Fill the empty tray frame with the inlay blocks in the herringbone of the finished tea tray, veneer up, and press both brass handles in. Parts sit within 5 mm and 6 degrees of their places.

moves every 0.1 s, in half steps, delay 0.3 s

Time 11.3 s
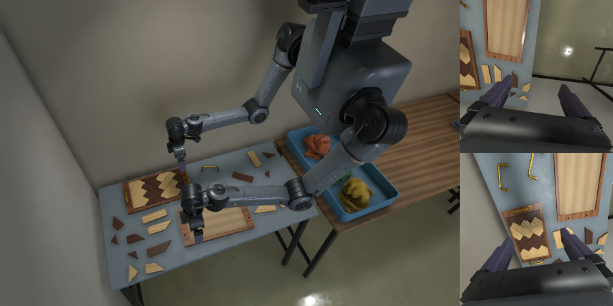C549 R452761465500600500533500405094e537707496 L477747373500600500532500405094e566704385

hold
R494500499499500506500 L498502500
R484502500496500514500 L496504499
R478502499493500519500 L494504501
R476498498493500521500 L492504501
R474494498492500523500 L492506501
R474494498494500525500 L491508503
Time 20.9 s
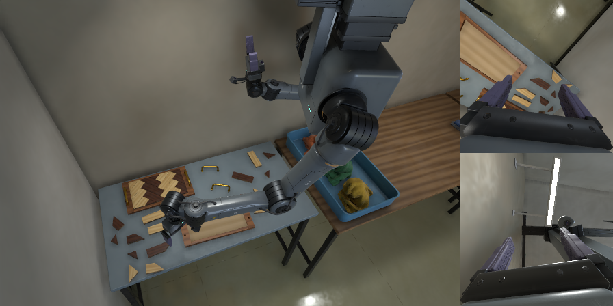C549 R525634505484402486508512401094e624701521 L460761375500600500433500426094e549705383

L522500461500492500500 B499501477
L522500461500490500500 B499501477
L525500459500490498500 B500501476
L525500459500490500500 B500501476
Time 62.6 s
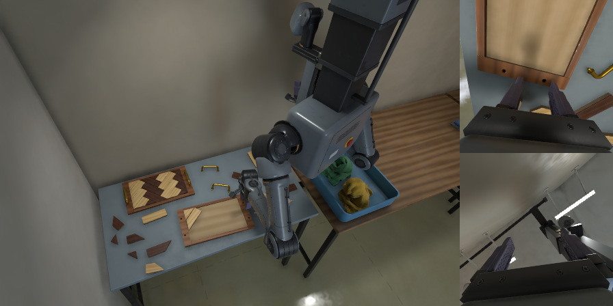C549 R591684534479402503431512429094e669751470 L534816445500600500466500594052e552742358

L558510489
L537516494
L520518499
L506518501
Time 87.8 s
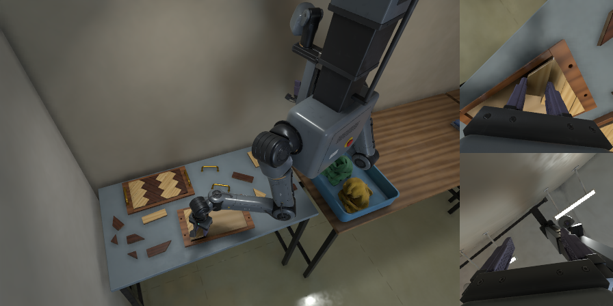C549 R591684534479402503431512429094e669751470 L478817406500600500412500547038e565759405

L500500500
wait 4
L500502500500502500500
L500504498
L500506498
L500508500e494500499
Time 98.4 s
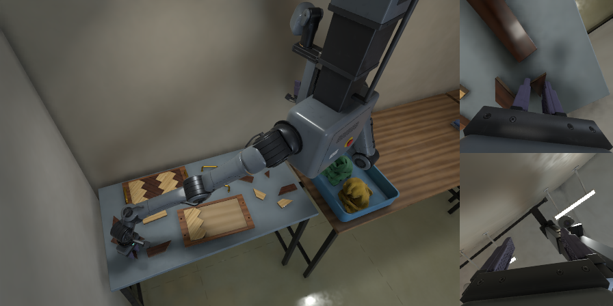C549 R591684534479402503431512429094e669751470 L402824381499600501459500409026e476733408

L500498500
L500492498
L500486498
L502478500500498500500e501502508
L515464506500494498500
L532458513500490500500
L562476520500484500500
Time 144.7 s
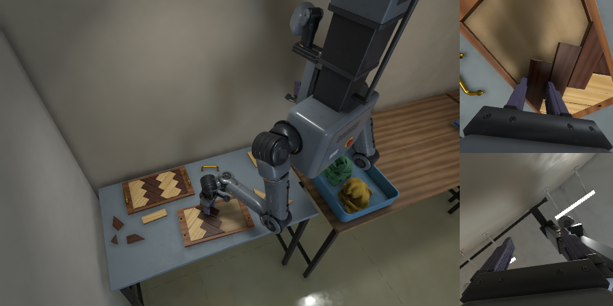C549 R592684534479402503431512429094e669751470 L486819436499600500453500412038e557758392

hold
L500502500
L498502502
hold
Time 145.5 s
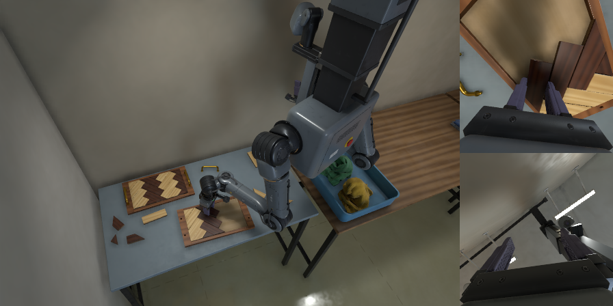C549 R591684534479402503431512429094e669751470 L485820436499600500453500412038e558759394

hold
hold
hold
hold
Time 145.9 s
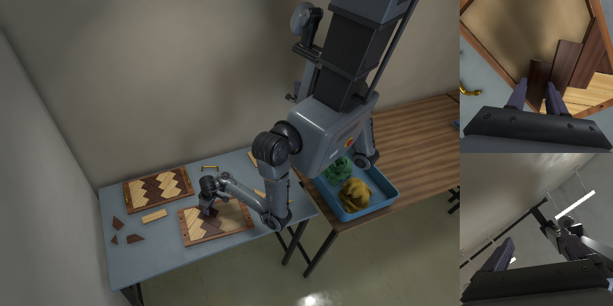C549 R591684534479402503431512429094e669751470 L485820436499600500453500412038e557759395

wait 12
L500500500500500500508
hold
hold
hold
hold
hold
hold
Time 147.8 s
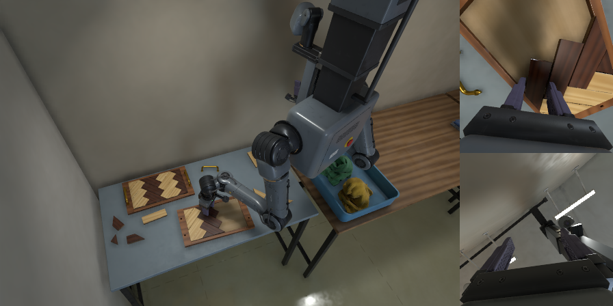C549 R591684534479402503431512429094e669751470 L485820436499600500453500412046e557759395

hold
L500496498
L502492498
L506486503
L512480512500502500500
L532486529500512500500
L553496547500524498500
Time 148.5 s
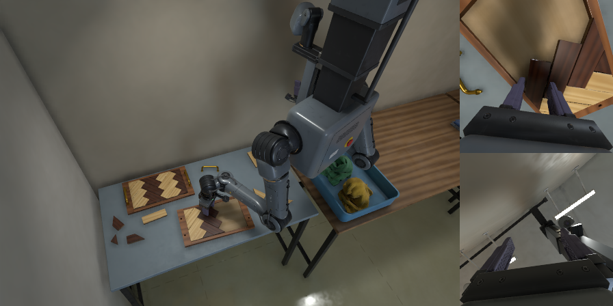C549 R591684534479402503431512429094e669751470 L485819436499600500453500412046e557759393

L566500557500532498500
L572500560500534500497
L574500558502536500500e469496475
L576500556502536500500
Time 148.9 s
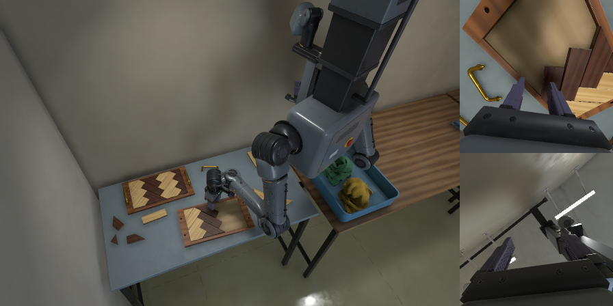C549 R592684534479402503431512429094e669751470 L494816444500600500443500418046e554757386

L578500559500536498500
L578500559500536498500
L576500558502536498500
L576500560502536498500
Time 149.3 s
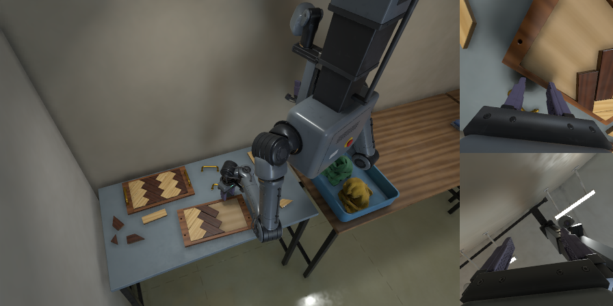C549 R591684534479402503431512429094e669751470 L510817456499600500422499437043e546756380

L577498563500536498503
L577496563500536500500
L577496563500536500500
L577498563500536498500
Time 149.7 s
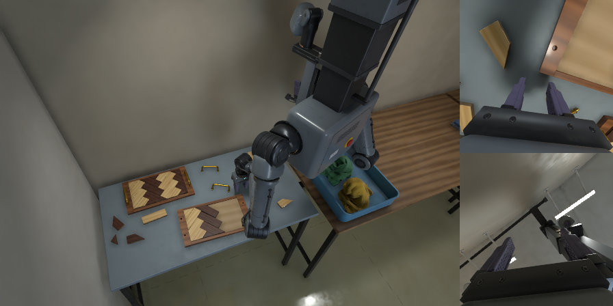C549 R592684534479402504431512429094e669751470 L528817469500600500408500461043e536757383

L579498563502536498497
L578496561502536498500
L572496556500532498500
L567498551500526498500
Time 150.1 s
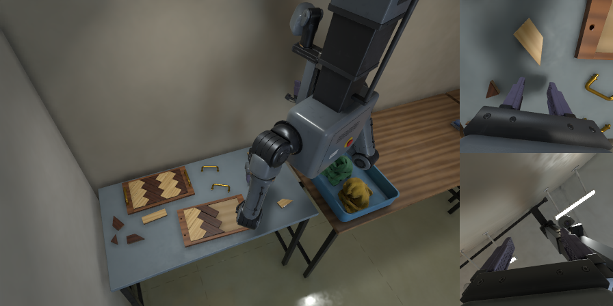C549 R591684534479402504431512429094e669751470 L545816483499600500401499487046e529760396

L556504541500516500500
L542508529
L522514516
L508520503500498498503
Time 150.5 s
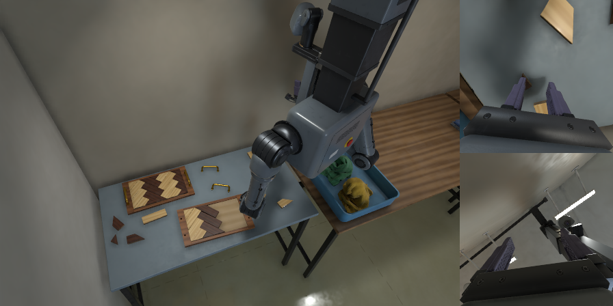C549 R591684534479402503431512429094e669751470 L561816495500600500400500510043e533762409

L501518496
L500510498
L498506500
L498502500502500500503
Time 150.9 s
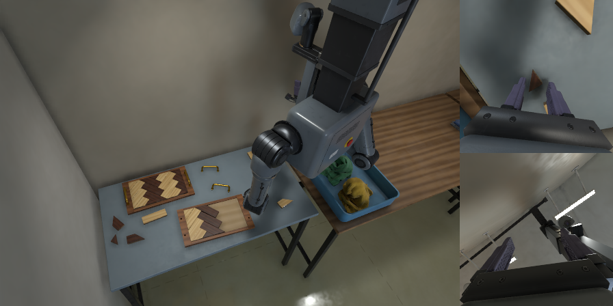C549 R591684534479402503431512429094e669751470 L565820497500600500401500510043e537763414

L500500500502500500497
L500500500500500500500
hold
hold
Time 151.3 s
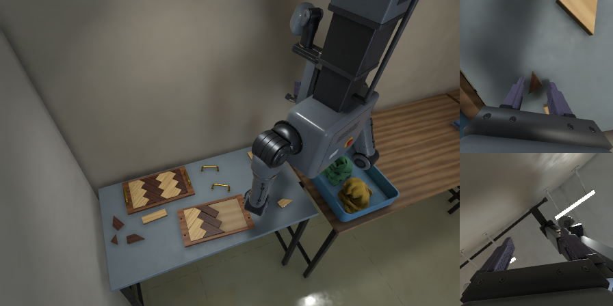C549 R591684534479402503431512429094e669751470 L565821497500600501401500510046e538763413

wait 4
L500502502500500500503
L499506504
L499508504500502500500
L499508504
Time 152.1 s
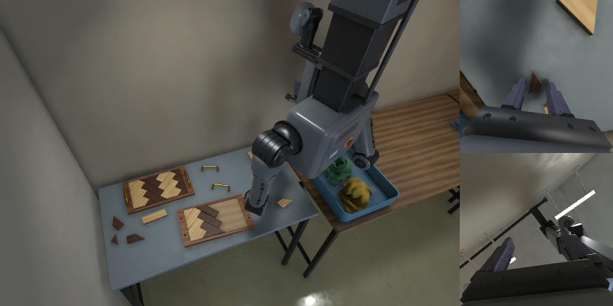C549 R591684534479402503431512429094e669751470 L565821497500600500401500510043e538763413

L500508502500500500497
L500506500
L500506500
hold
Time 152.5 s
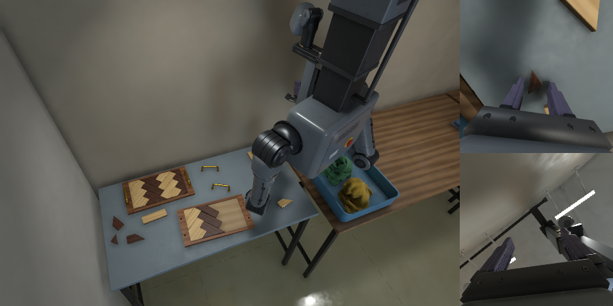C549 R591684534479402503431512429094e669751470 L564823498500600500401500511046e539763414

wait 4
L500500500500500500497
hold
hold
hold
L500500500500500500497
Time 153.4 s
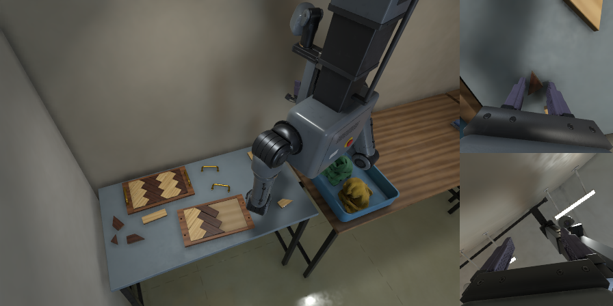C549 R591684534479402503431512429094e669751470 L564824498500600500401500511043e540763413

hold
L500500500500500500497
hold
L500500500500500500497
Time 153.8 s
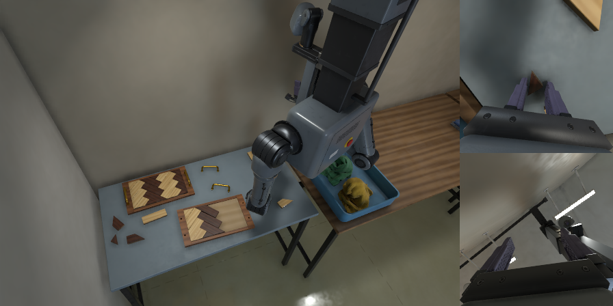C549 R591684534479402503431512429094e669751470 L564824498500600500401500511037e540763414

hold
L500500500500500500497
hold
L500500500500500500497
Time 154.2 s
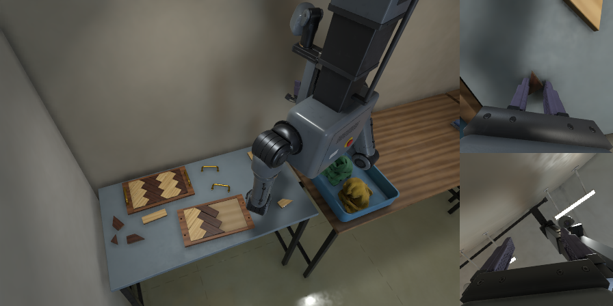C549 R591684534479402503431512429094e669751470 L564824498500600500401500511031e540763414

hold
L500500500500500500497
hold
L500500500500500500497
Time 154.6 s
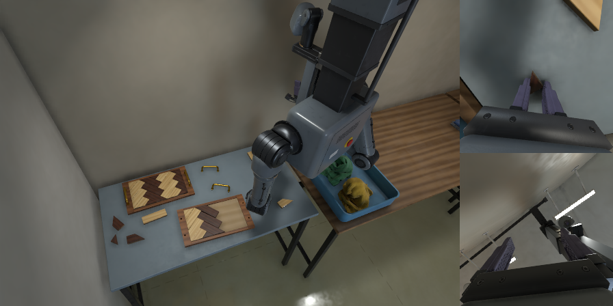C549 R591684534479402503431512429094e669751470 L564824498500600500401500511026e540763414

L500500500500500500497
L500500500500500500497
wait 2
L500496500
L500492500
L500486500
L498480500
L489472494500494500500
L478468486500486500500
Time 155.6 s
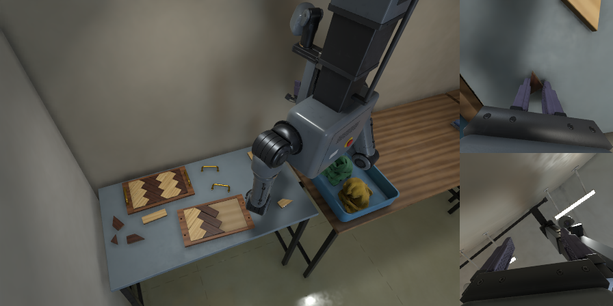C549 R591684534479402503431512429094e669751470 L565822498500600501401500511026e540763414

L467478479500476500500
L462492474500468500500e475496480
L459500467498464500500
L457502467498464500500
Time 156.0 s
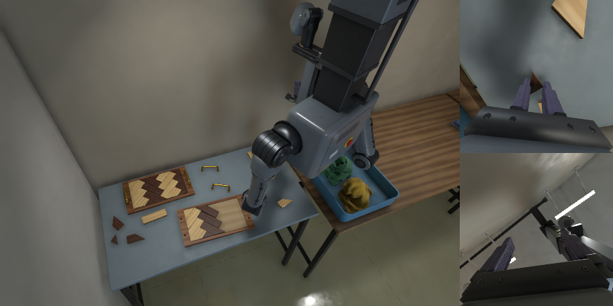C549 R591684534479402503431512429094e669751470 L561816496500600501400500503026e535762413

L459500465500464500500
L461496466500464500500
L461496466500464500500
L459498467500466502500
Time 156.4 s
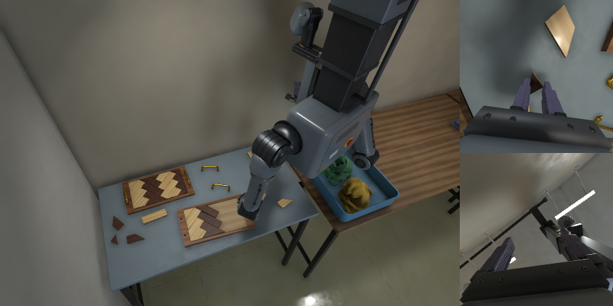C549 R591684534479402503431512429094e669751470 L552816489500600500403500476026e531762407

L459500467500466502500
L459502467500464500500
L459502467500464500500
L459502467498466500500
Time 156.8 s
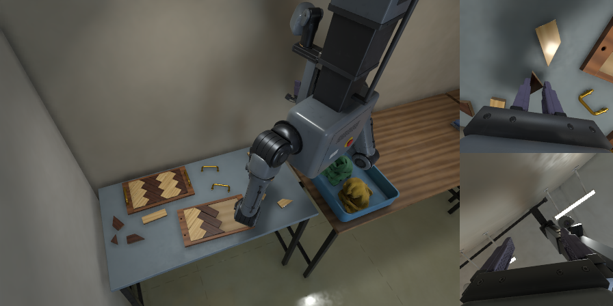C549 R591684534479402503431512429094e669751470 L543815481500600501413500451026e527760399

L458500469500464500500
L458502471500464502500
L460502470500466502500e497494481
L458498469500466500500
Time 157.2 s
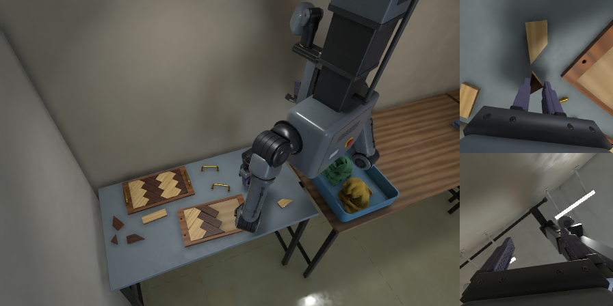C549 R591684534479402503431512429094e669751470 L533815474500600500430501429026e528759392

L457500467500464500500
L455502467500464500500
L454502469500464500500
L456502469498464502500e525498484
